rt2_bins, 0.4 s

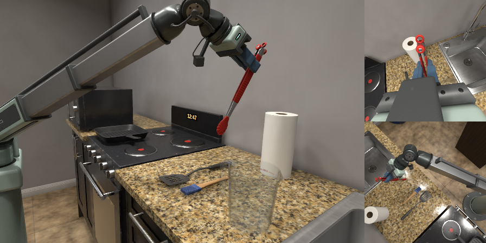R 714 -834 386, 79 -16 -59, -20 -98 0, 13. Camera 197 -1242 350, 56 80 -19, 82 -57 2

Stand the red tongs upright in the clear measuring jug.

0 114 70 128 124 105 122 254
